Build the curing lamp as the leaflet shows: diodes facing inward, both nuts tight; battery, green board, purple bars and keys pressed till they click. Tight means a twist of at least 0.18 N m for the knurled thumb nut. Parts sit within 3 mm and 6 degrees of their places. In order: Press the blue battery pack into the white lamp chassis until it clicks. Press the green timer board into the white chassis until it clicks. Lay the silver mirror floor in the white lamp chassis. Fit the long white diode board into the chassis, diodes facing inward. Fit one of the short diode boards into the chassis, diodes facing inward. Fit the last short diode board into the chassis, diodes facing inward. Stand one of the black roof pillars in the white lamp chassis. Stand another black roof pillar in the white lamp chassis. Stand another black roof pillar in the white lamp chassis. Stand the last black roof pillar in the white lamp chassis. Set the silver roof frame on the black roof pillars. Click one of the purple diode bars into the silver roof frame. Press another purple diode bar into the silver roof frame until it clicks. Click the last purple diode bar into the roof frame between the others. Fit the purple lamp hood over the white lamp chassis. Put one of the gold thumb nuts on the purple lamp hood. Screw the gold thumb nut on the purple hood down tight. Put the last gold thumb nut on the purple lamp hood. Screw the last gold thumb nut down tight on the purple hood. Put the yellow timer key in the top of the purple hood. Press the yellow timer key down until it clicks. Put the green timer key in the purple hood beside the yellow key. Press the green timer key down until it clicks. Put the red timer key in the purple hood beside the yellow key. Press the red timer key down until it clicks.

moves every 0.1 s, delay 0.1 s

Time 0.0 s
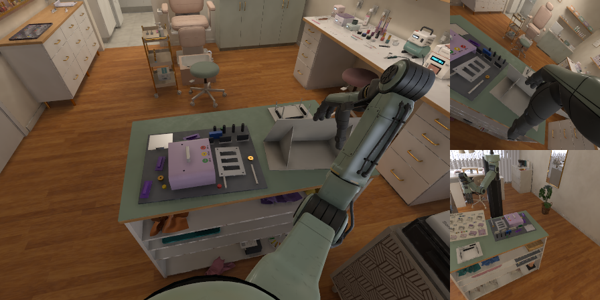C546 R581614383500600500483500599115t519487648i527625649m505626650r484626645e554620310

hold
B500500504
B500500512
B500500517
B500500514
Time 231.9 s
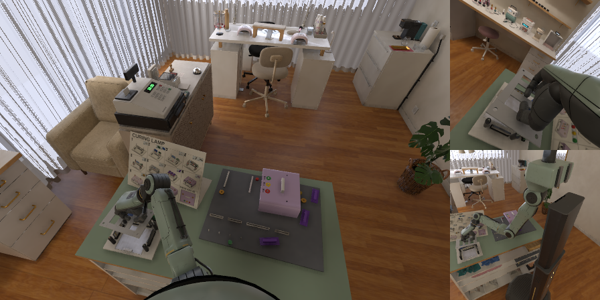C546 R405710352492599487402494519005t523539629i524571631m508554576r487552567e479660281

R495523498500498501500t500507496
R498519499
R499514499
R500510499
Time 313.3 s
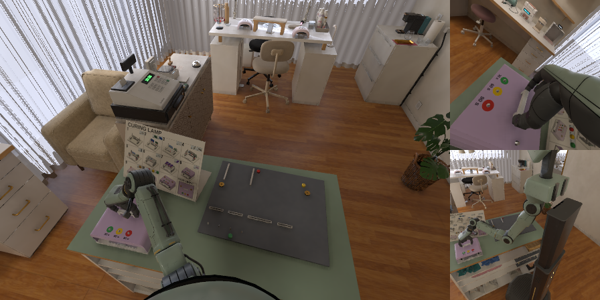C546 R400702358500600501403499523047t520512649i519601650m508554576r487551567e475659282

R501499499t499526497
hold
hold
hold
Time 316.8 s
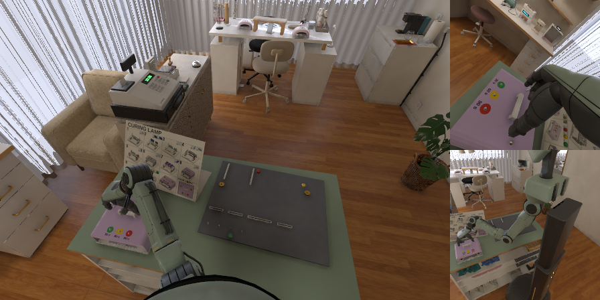C546 R400695358500600501403499523105t519489648i529621650m507605649r487549579e474658283

Rt500499500m501513500
hold
hold
hold
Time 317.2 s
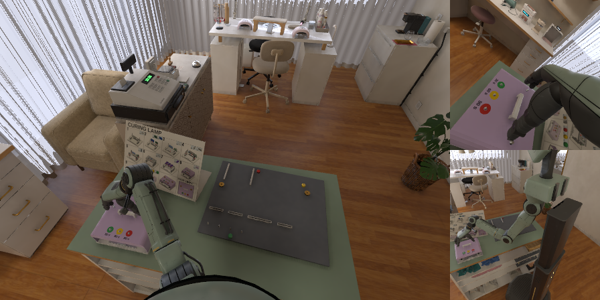C546 R400695358500600501403499523115t520487647i531626649m508625650r487549579e474658283

R500493500t500508501i500496501m500496500
R501485500t500511501i500493501m500493500
R503476500t500511501i500491501m500490500
R507469500499501500500t500510500i500490500m500489500
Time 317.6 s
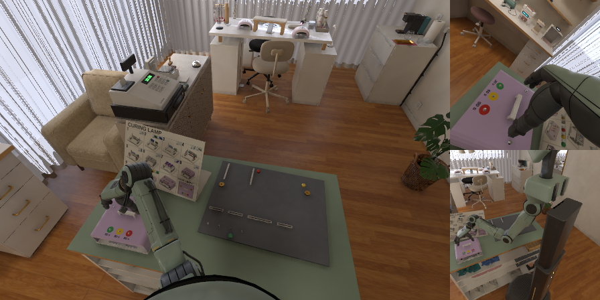C546 R401690358500600502403499523105t520496649i531620650m508621650r487549579e474658284

R516461500499502500500t500510500i500490500m500489500
R525457500500503500500t500511500i500490500m500489500
R536464500500504500500t500511500i500490500m500489500
R545474501499505500500t500511500i500490500m500489500
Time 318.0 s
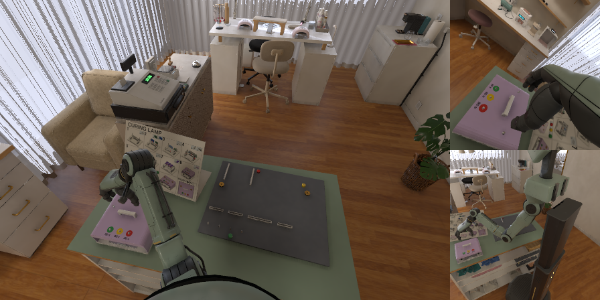C546 R409673358499600502404498527080t520508649i530607650m508607650r487549579e476657287

R553487502499506500500t500510500i500490500m500489500
R558496505499507500500t500508500i500490500m500489500
R561500508499507499500t500502500i500496500m500495500
R562500512499507499500t500502500i500495500m500496500
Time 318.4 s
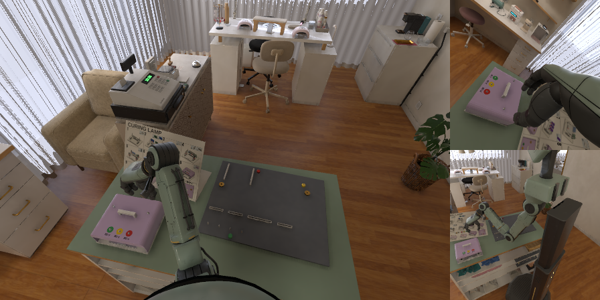C546 R432668360498600502407497536056t520519649i530595650m508593650r487549579e486660285

R561501518499508499500t500500499i500498500
R558501523499508500500t500508499i500494499m500494499r500500498
R556501530499509500500t500501500i500499500m500499500r500499500
R553501535500509499500m500501500
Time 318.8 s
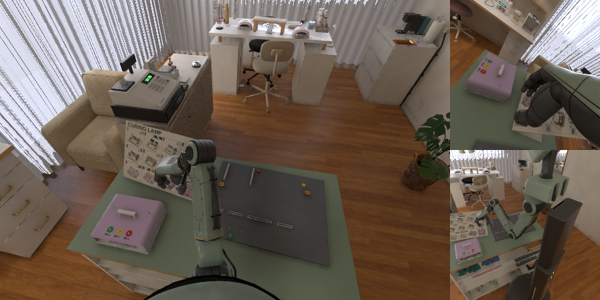C546 R458668368497600501412497547048t520523648i530590650m508589650r487549578e496659288

R549501540500508499500
R545500543500508499500r500500501
R541500546500508499500
R537500546501507500500
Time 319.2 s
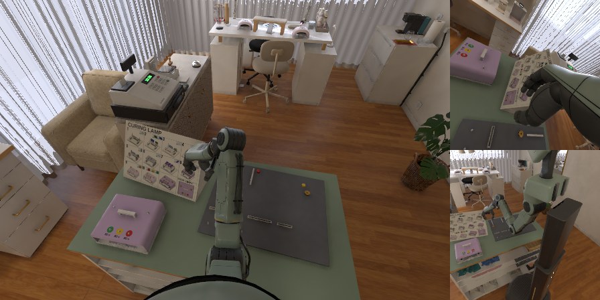C546 R479668386498600501418498557051t520521649i530591650m508591650r487548579e503652300

R531500541501506500500
R525501534501505499500
R518508525501504499500
R511518517501503499500
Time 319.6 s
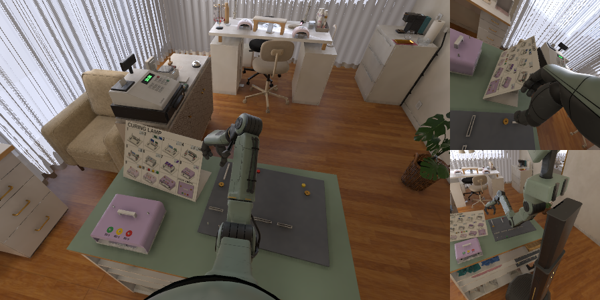C546 R492669403497600501423498564051t520521649i530591650m508591650r487548580e508645309

R506531511
R504543508501501500500
R504553505501501500500
R503557504
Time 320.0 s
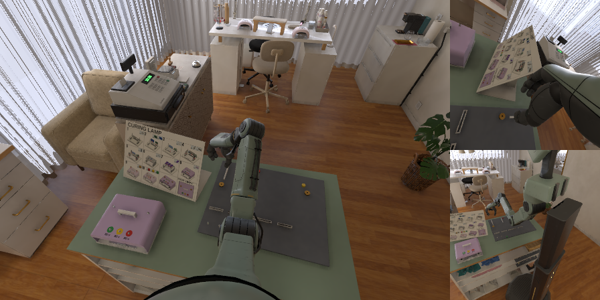C546 R495684408497600501424498565051t520521649i530591650m508591650r487548580e509646308

R502555502501501500500
R501548501
R500540500
R499531500
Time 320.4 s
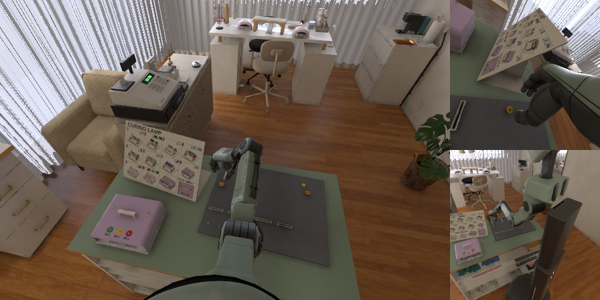C546 R496706409497600501425497566051t520521649i530591650m508591650r487548580e509646308

R499522500
R500515500
hold
R500502499
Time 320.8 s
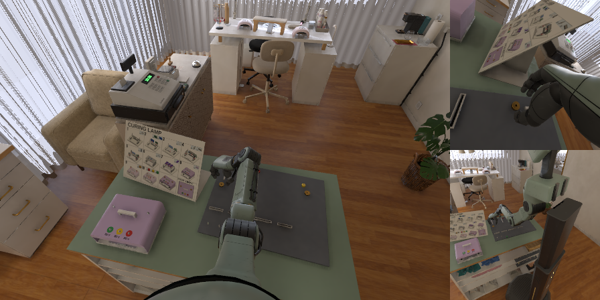C546 R495715409497600501425497566051t520521649i530591650m508591650r487548580e509645308

hold
hold
hold
R500508501t500504500i500495500m500496500
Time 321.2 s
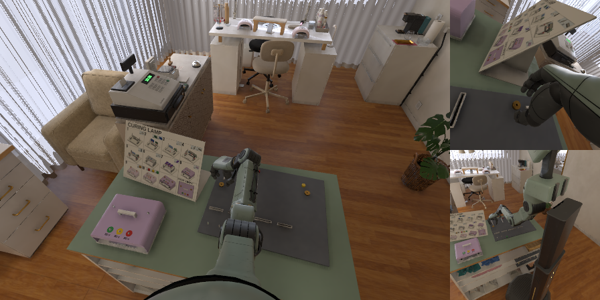C546 R495715409497600501425497566051t520521649i530591650m508591650r487548580e509646308

R499516501501500500500t500507500i500492500m500493500
R499517501t500510500i500489500m500490500
R500515500t500511500i500489500m500489500
R500511500t500511500i500489500m500489500
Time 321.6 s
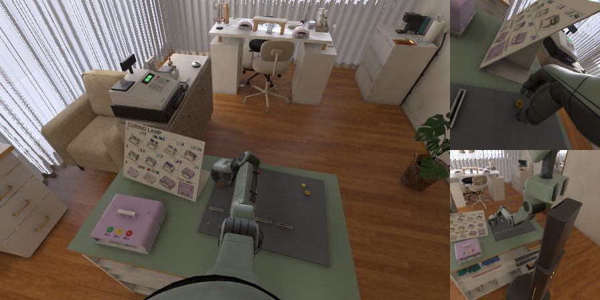C546 R495721409497600502425497566035t520529649i530582650m508583650r487548580e509644310

R500508499t500510500m500489500
R500504500t500509500i500493500m500494500
Rt500499499i500497499m500499499
Rt500505498i499495498m500497498r500500499
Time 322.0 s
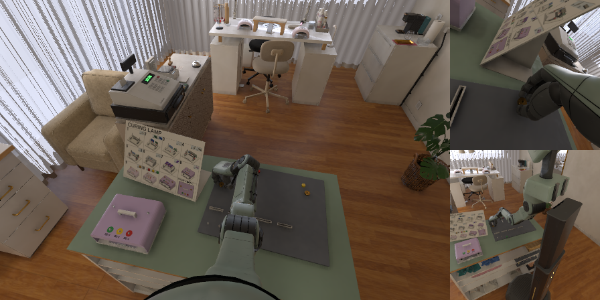C546 R495724409497600502425496566019t520537650i531574651m508574651r487548580e509644311

Rt501511496i499493497m499494497r500500496
Rt501513496
Rt501514496i499493498r500500496
Rt501514496m500494498r500500497
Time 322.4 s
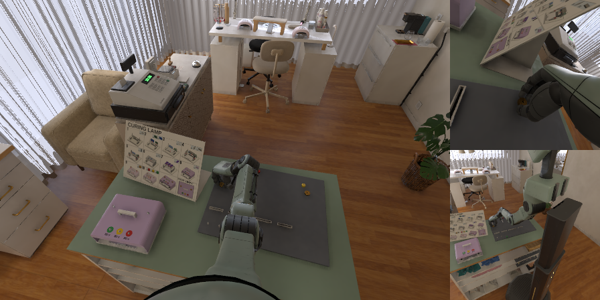C546 R495724409497600502425497566017t520537648i531573650m508573649r487548576e509644310

Ri498492498r500500497
R500498500r500500497
R500496500r500501497
R500493500
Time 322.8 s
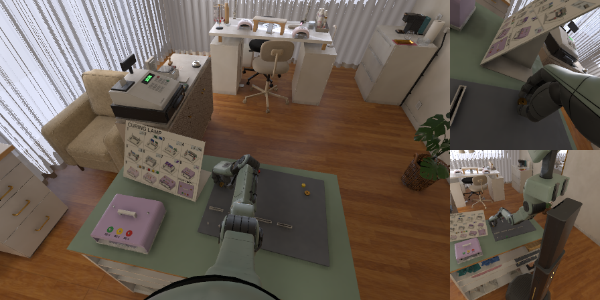C546 R495724409497600502425497566017t520537648i530573650m508573650r487548573e509644310

R500491500t502514496r500501497
R500493500
hold
Ri499492497r500501498
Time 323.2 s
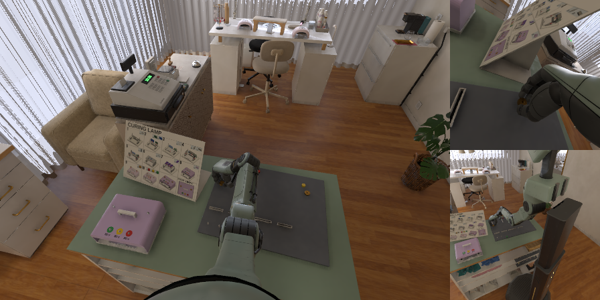C546 R495721409498600502425497566017t520537648i530573650m508573650r487549569e509645309

hold
hold
Rr500502499
R500499499
